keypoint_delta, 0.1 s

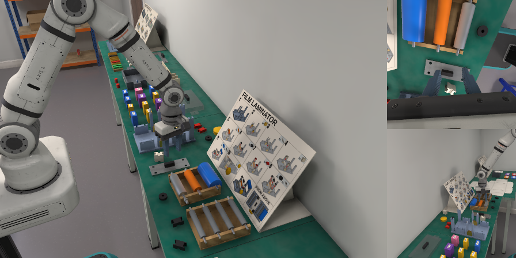R -91 667 890, -4 100 0, -78 -4 -63, 41. Base. Camera 789, -1 55 84, 100 3 0

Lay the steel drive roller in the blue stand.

R508517449513499491501502509 B500500500
